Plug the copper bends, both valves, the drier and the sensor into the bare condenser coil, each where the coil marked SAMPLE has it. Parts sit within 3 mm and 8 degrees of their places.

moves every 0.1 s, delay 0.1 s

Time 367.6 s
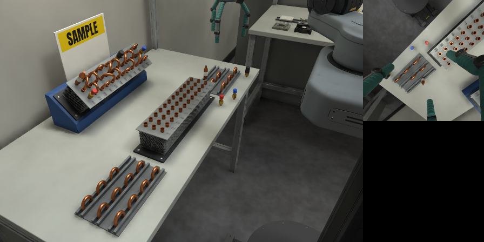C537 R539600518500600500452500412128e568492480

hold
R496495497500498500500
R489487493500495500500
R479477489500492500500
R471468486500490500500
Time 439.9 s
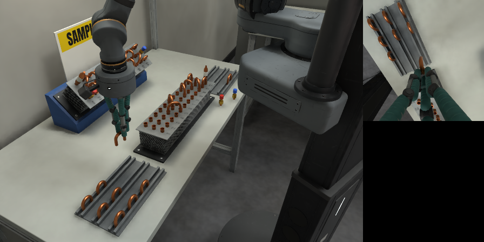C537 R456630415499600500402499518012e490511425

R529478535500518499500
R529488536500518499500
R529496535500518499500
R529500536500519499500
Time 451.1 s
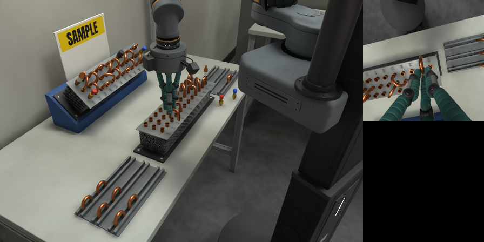C537 R489625434500600500507500400012e512497440

R507500520501481500500
R508501519501481500500
R509502518500481500500
R508501519500481500500
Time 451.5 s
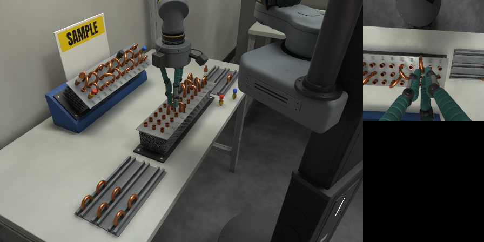C537 R493625443500600500536500407012e514496446

R508501520500482499500e507500515
R508501521500482499500e508501516
R508500521500481500500
R508499520501481500500
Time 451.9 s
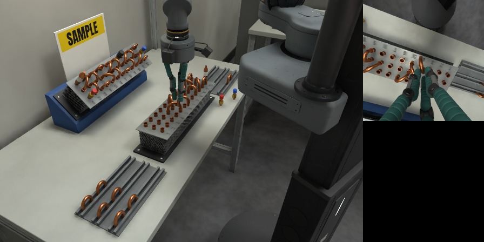C537 R496625451500600499560499420012e516496453

R509499520501481500500
R508500520500481500500
R508500519500481500500
R508500519500481500500
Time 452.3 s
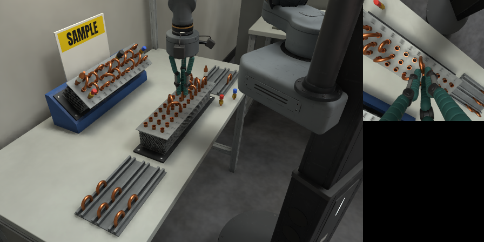C537 R499625460500600500581500441012e519496460

R508500519501481500500
R508500518501481500500
R507500517500481500500
R505500514500482500500
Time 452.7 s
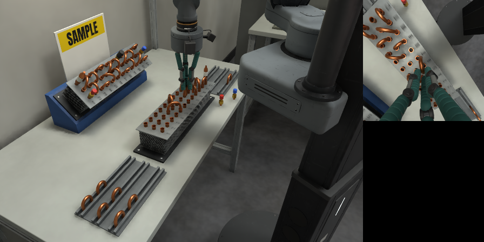C537 R502625468500600500594500466012e522496466

R504500511500481500500
R503500508501481500500
R502502506501483500500
R502510505500487499500
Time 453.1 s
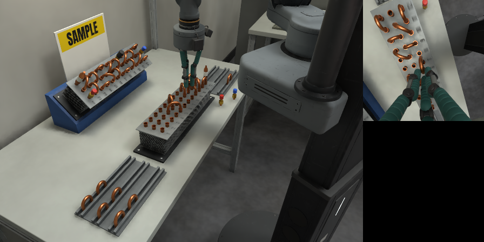C537 R504625473500600500600500494012e524496469

R501517503500492500500
R500517501
R500512500
R500506499500500500500
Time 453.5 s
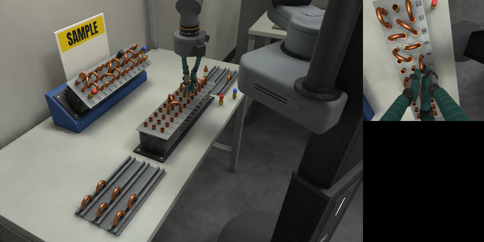C537 R504631474500600500600500505012e520500471

hold
hold
hold
R501501500
R501503500501500499500
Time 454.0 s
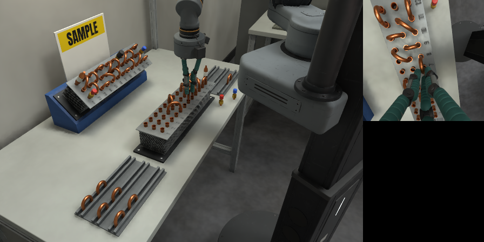C537 R504633474500600500600500505012e519502471

R500505500
R500506500501500499500
R500506500
R501505500
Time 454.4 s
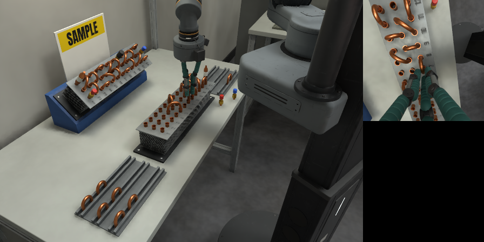C537 R504635474502600501600498505012e517503470

R501506500
R501506500
R501504500
hold
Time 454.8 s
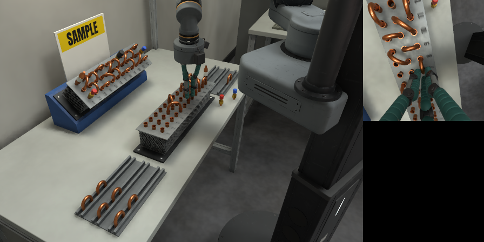C537 R504637474501600501600499505012e517506471

hold
R501501500500500500514
R501501500500500500507
hold
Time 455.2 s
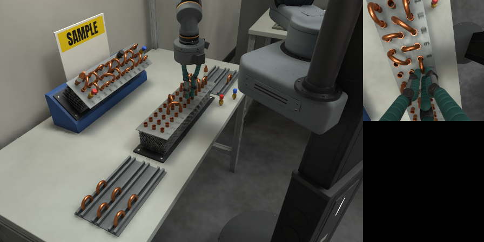C537 R505637474501600502600499505014e517506470

hold
R499498499
R499490499
R498481498
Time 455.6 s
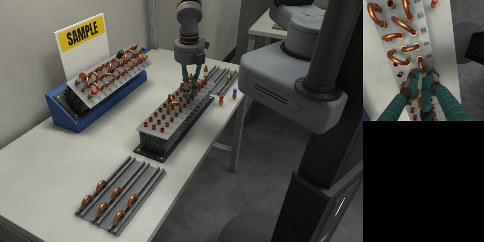C537 R505637473501600502600499505019e517506470

R494477492
R490480482500500500512
R482488468
R476497457
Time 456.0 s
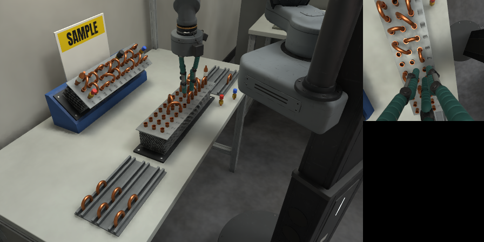C537 R501628468501600502600499505022e519498467

R472501453
R472501452
R472500450
R471499450
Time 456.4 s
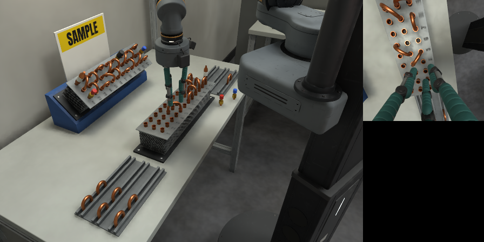C537 R491628450501600502600499505031e512499451

R471499451
R472500453
R473500453498500501500
R472500451
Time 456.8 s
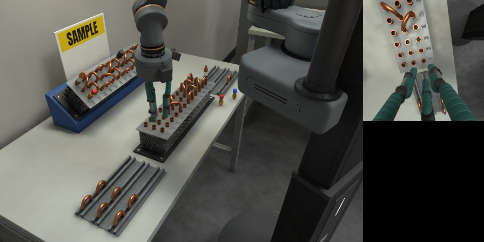C537 R478628425501600502600499505031e505502436

R472499451
R470499451
R470501451
R470502450
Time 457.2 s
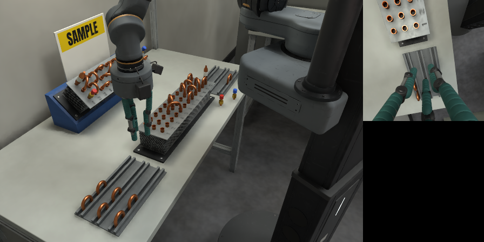C537 R467627403501600501600499505031e499506422

R471501450
R472502451
R472509453
R472518456
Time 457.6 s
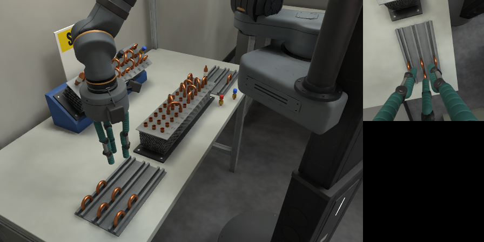C537 R455628381501600501600499505031e492514406

R476529461
R481537467
R487537478
R492533488
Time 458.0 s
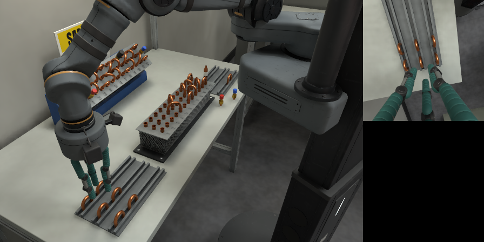C537 R446642365502600501600498505031e485530392

R496523496
R498514500
hold
R500502502499500501500
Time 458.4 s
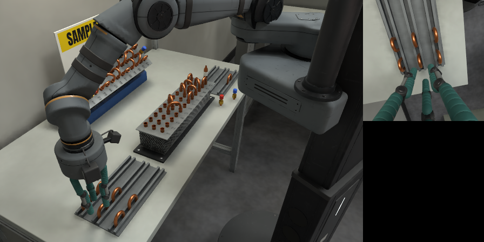C537 R444650363501600501600499505031e483540388

hold
hold
R498501501
R497502501
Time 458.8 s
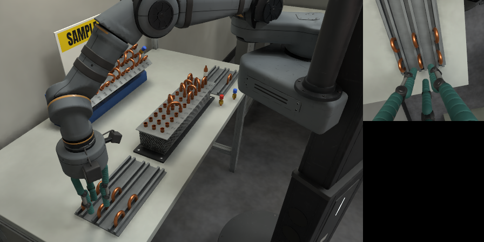C537 R444650363500600500600500505031e483540389

R497504502
R498506502
R498509502
R498512501
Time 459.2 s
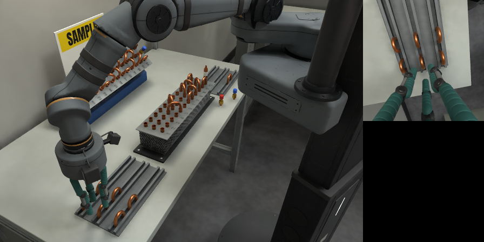C537 R443653364500600500600500505031e482542389

R499513501
R501511500
R501507500
R500504499500500500469
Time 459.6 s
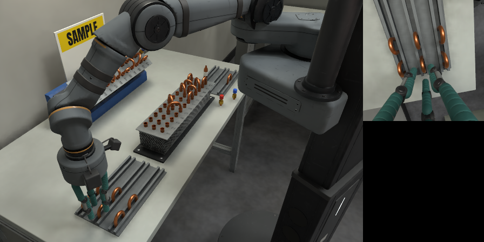C537 R443657364500600500600500505031e481546389

hold
R499502500
hold
hold
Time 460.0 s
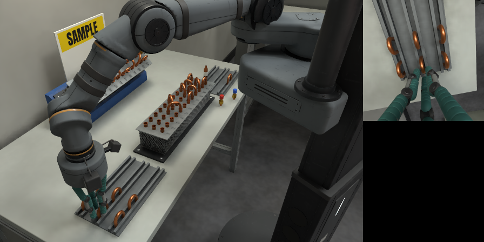C537 R443659364501600500600499505013e481547388

hold
hold
R500491500
R500481502500501500500
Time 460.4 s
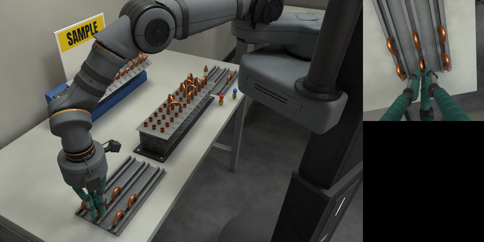C537 R443658364500600500600500505012e481547388

R503468507500504500500
R505459512500507500500
R509456522500510499500
R513458531500513499500
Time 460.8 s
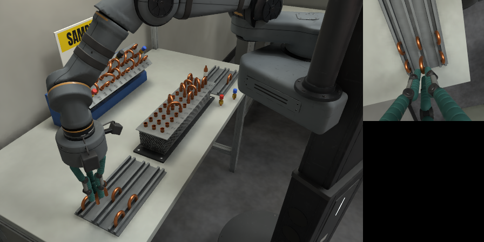C537 R444643368499600499600501497012e483535392

R516462536500514499500
R519465538501514498500
R520470541501515498500
R520477545501516498500
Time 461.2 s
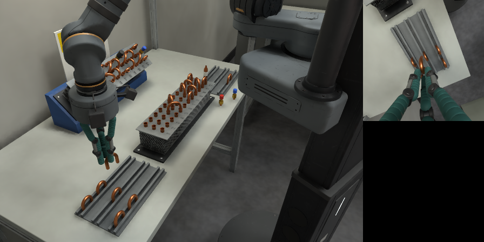C537 R450627384499600499597501477012e489517405

R521487548500518499500
R522496549500519499500
R521500550500519499500
R521500550500518499500e513492535
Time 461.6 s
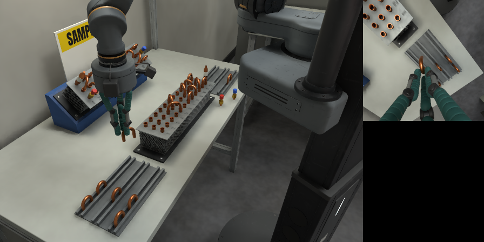C537 R459622405499600499587501451012e496506420

R522500551500518499500e515492536
R524499552500519499500
R524498550500518499500
R524498549501518499500
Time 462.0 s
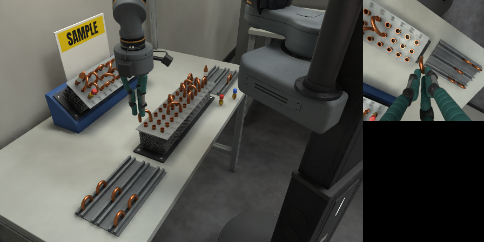C537 R468622427499600499570500429012e502502436

R522499548501518499500
R521500549501519499500
R521499549500519500500
R523499548500518500500
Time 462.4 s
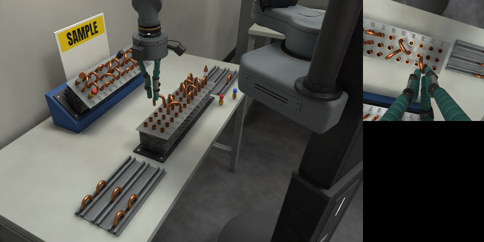C537 R476622446500600500551500414012e508498450

R523500548501518500500
R523502548501518499500
R519506545500518499500
R515511540500517500500
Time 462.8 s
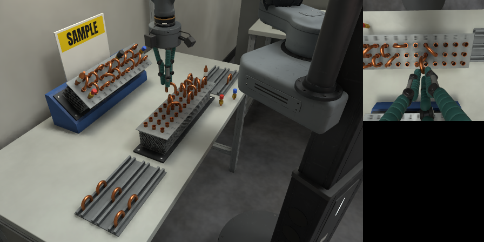C537 R486622470500600500522500402012e515497465

R510518528501512500500
R507523516501508500500
R503519506
R500512501
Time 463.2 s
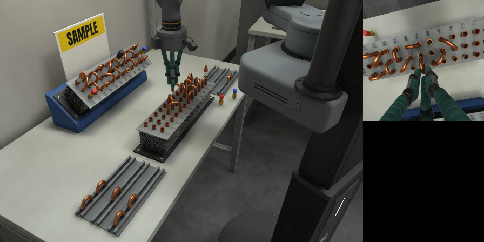C537 R490630481500600500505500400012e515502474

R500505499
R500502499
hold
hold
hold
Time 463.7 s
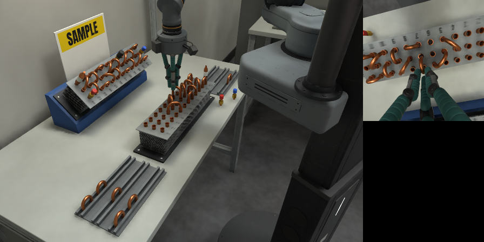C537 R490633481500600500505500400012e513505475

R500502499502500498500
R500504500503500495500
R499505501503500496500
R499506501
